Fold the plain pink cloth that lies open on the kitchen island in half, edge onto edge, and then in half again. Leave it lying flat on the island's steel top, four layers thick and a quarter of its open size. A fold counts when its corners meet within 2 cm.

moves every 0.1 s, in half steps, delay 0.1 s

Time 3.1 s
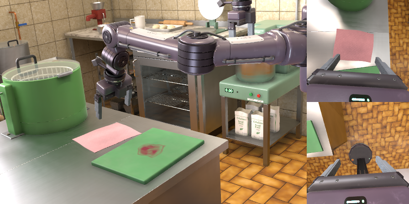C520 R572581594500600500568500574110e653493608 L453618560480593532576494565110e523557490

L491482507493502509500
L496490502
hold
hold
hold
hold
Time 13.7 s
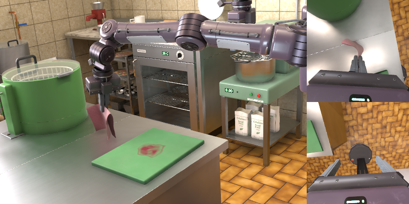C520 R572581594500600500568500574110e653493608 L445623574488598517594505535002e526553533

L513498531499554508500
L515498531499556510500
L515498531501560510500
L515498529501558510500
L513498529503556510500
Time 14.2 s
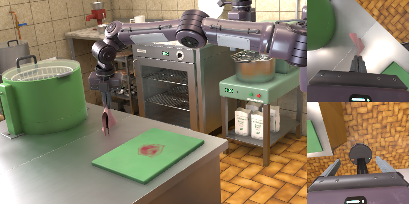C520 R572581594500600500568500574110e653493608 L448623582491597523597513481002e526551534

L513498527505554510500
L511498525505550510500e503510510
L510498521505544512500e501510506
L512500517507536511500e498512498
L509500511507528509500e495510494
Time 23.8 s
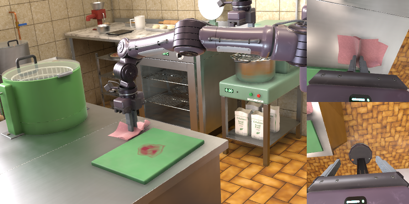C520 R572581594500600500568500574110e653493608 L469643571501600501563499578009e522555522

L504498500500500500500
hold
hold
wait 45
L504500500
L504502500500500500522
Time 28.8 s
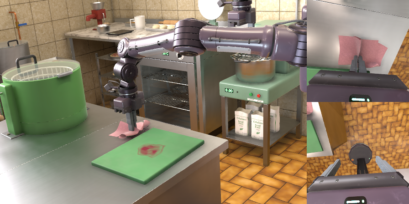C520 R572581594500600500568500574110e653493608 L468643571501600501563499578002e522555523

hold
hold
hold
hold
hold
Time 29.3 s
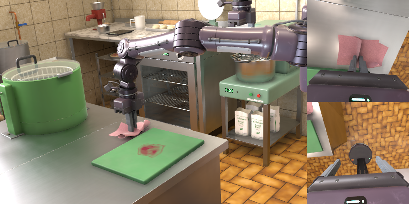C520 R572581594500600500568500574110e653493608 L468644571501600501563499578022e522556523

L504500498
L504504498
L504510500
L504512500
L504510500500500500508
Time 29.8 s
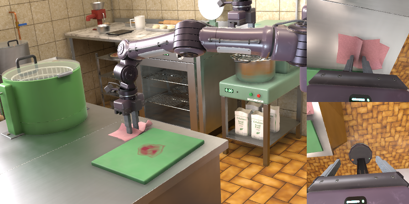C520 R572581594500600500568500574110e653493608 L468646571501600501563499578024e522557523

hold
hold
hold
L504508498500500500508
hold
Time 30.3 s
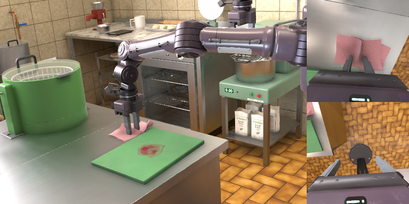C520 R572581594500600500568500574110e653493608 L469646572501600501563499578038e522557523

L504508498500500500509
hold
L504508496500500498511
hold
L504506498
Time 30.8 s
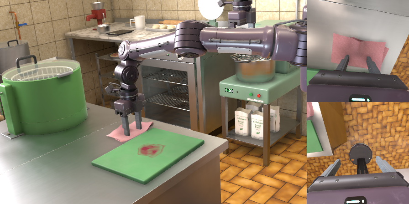C520 R572581594500600500568500574110e653493608 L469646572500600500563499578057e522557524

L504492498
L504474496500500500540
L508458495502500500540
L514452495502500500538
L517452492
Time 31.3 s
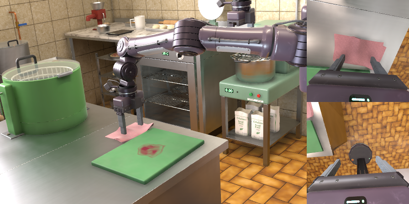C520 R572581594500600500568500574110e653493608 L469640571501600501563499578094e522553520

L519456488
L519462488e503476486
L515468490e505472491
L509482493e502488500
Le501500506
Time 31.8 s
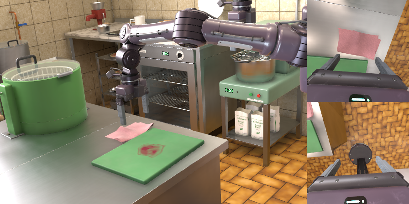C520 R572581594500600500568500574110e653493608 L472630568501600501563499578110e523546514

hold
L504498502
hold
hold
L491514507500522500460
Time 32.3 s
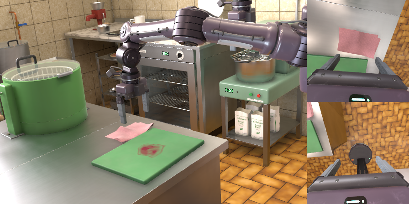C520 R572581594500600500568500574110e653493608 L472630568501600501563499578110e523546515

L478530516500544500460
L470542523498556502460
L466546524500558502500
L474544519500548502467
L483534514500536502500
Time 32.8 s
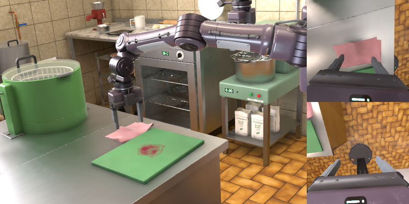C520 R572581595500600500568500574110e653493608 L464641574501600500591499541070e525555531

L495524507500520502500
L502516500
L504512498
L506510497500498500505
hold
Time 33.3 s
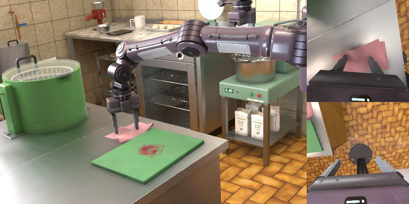C520 R573581594500600500568500574110e653493608 L462645575500600500594500533066e526559535

hold
L506508497
hold
hold
L508508497500500498505
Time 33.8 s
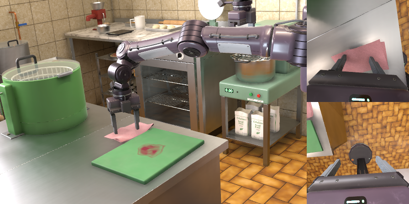C520 R573581594500600500568500574110e653493608 L462645575500600500594500533071e526559536

hold
L508506495
L508496495
L508482495502498498535
L511468493502492500500
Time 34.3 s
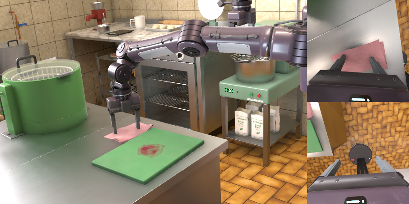C520 R572581595500600500568500574110e653493608 L462644575500600500594500534089e526558535

L517458488500482500500
L528452481500462500500
L537452474500448500500e488466441
L535458472498446500500e494468444
L530468477498454500500
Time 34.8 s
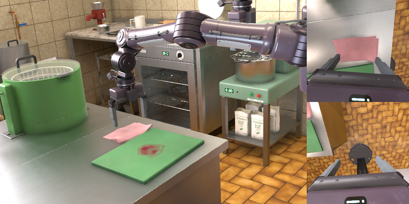C520 R572581594500600500568500574110e653493608 L469633569500600500576500565110e523548520

L519482488500472500500
L510492497
hold
hold
L494528503500504500460
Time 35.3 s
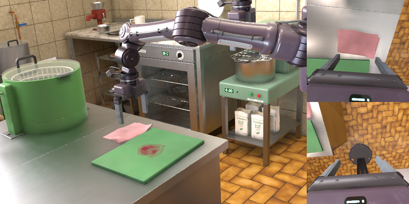C520 R572581595500600500568500574110e653493608 L471630568500600500568500574110e523547516

L484556504500506500460
L484564504500506500460
L488554503500506500500
L496536502500504500464
L502520502
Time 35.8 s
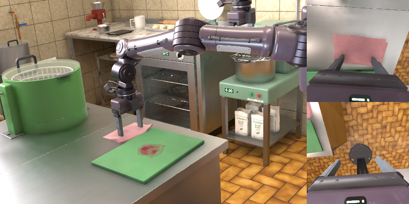C520 R572581595500600500568500574110e653493608 L467645569501600500571500570070e522555523

L504510500
L506510497
L506512497
hold
hold
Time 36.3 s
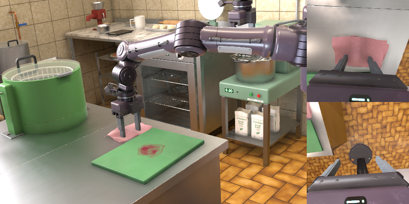C520 R573581594500600500568500574110e653493608 L466646569499600500571500570062e522556523

hold
L506512497500500500490
L506512497500500500490
L506512497500500498490
hold
hold
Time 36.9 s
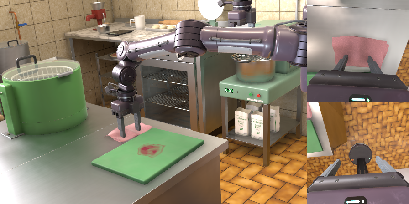C520 R572581594500600500568500574110e653493608 L466646569499600500571500570061e522556523

L506512497500500498490
hold
hold
hold
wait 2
L506512497500500500492
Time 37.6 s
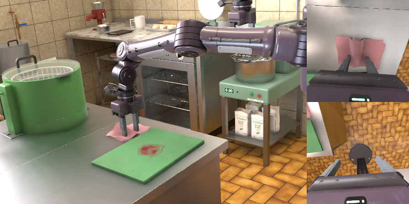C520 R573581594500600500568500574110e653493608 L466646569499600500571500570045e522556523

hold
L506512497500500498500
hold
hold
hold
L506512499500500498493
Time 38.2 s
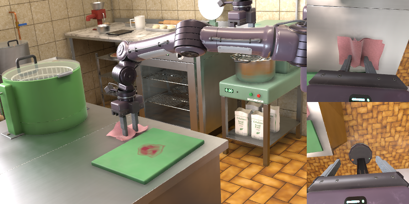C520 R572581594500600500568500574110e653493608 L466645569499600500571501570038e522556523

hold
hold
hold
L506508497500500500490
L506498497500500500490
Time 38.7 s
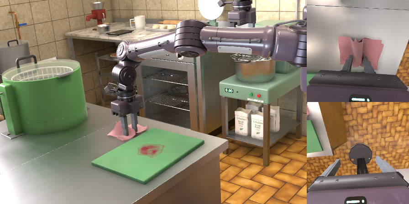C520 R572581594500600500568500574110e653493608 L466645569499600499571501570022e522556523

L506494497500500498496
hold
L506492499502500500490
L506488499
L506488499
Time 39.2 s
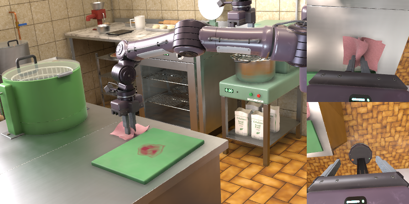C520 R572581594500600500568500574110e653493608 L467644569500600500571500570014e522555522

L504494500500500500496
hold
hold
hold
L504498500498500500494
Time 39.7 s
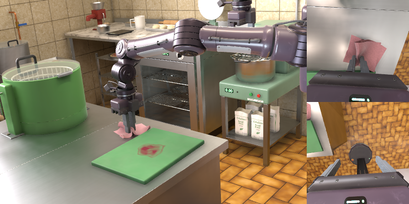C520 R572581594500600500568500574110e653493608 L467644569500600500571500570013e522555522

L504498500498500500494
hold
L504500498500500502495
hold
hold
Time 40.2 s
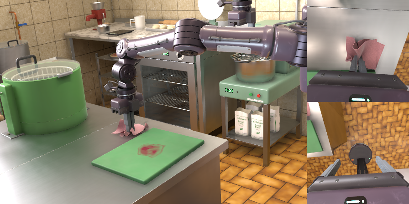C520 R572581594500600500568500574110e653493608 L467643569499600499571501570003e522555522

hold
hold
L504500500500500500521
hold
hold
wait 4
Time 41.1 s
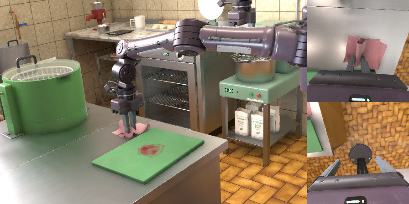C520 R572581594500600500568500574110e653493608 L467644569500600499571501570024e522555522

hold
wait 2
L504504500502500498500
L504512500
L504514498
L504510498500500500508
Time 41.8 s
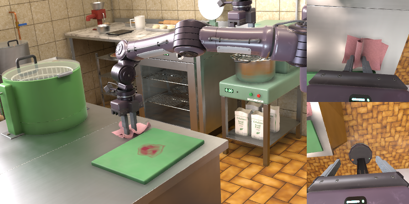C520 R572581594500600500568500574110e653493608 L467645569501600500571499570024e522556523

L506510497
hold
L504510498
L504510496500500500508
hold
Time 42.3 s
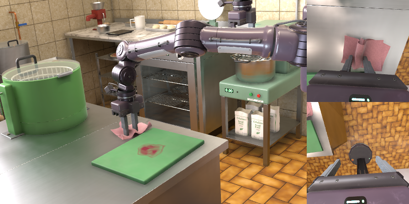C520 R573581594500600500568500574110e653493608 L467645569500600500571500570038e522556523

L504510496500500498508
hold
L504510496500500498510
hold
L504510496502500498509
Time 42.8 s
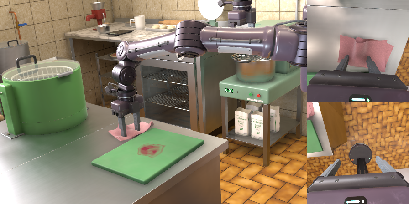C520 R573581594500600500568500574110e653493608 L467645569500600500571500570056e522557523

hold
L504508496
L506492495
L506476495500500498540
L506460495500500500540
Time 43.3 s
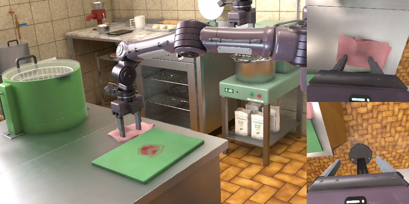C520 R572581595500600500568500574110e653493608 L467644569500600500571499570072e522555522

L512454495500500500530
L515452490
L517456488e503472488
L513464489
L511472491498500502500
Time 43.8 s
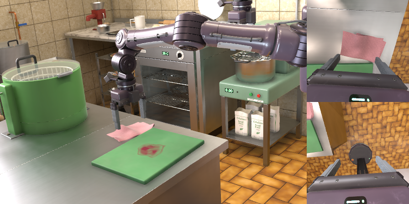C520 R572581594500600500568500574110e653493608 L469633567500600500571499570109e523548517

L510484495
hold
L504498500
hold
L502502502500502500463
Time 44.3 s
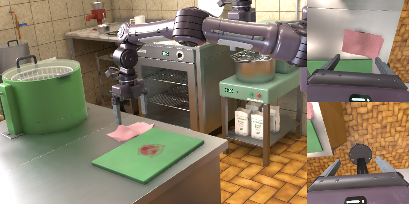C520 R572581594500600500568500574110e653493608 L469630566499600500571501570109e523547516

L497514512500520500500
L488530523500538498500
L481542532500550498500
L480546536502554500500
L485540528502544502500
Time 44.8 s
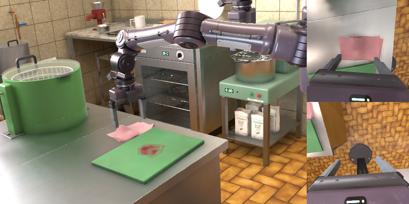C520 R572581594500600500568500574110e653493608 L466638572501600500589499545087e525553530

L492532517500528502500
L499522506500514502500
L504516500
L506510497
L506508497500498500507
